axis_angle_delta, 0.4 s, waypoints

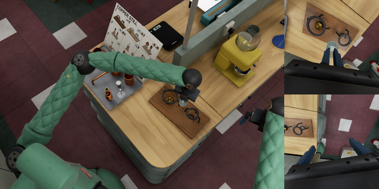R 639 -652 341, 0 0 -100, 0 -100 0, 110. L 683 -325 219, -1 1 -100, -9 -100 -1, 12. Camera 148 -387 1291, 39 22 -90, 47 -88 -1

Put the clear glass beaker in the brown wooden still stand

right position: 0.1 0.1 0.0; rotation: -0.41 -0.91 0.08 0.1
left position: 0.5 -6.4 -2.2; rotation: -0.07 -0.57 -0.82 1.1; gripper: 1.5
